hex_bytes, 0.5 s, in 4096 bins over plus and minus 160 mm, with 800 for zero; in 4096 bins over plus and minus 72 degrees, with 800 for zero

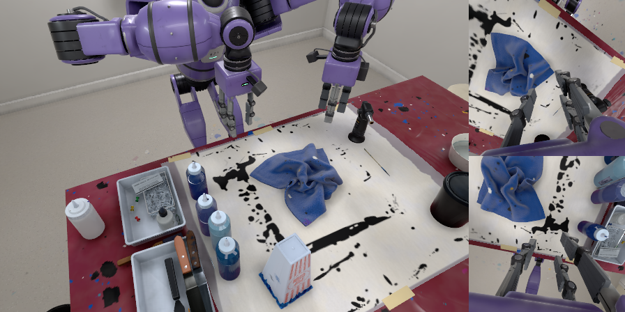R -5 508 619, 0 100 0, -91 0 -41, 46. L 256 522 671, 0 100 0, 37 0 93, 47. Camera 708, -2 72 69, 100 3 0

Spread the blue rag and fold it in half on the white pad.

91D611B6B7FF804CBAA3E8E6809A1C7FD7F669EA2B
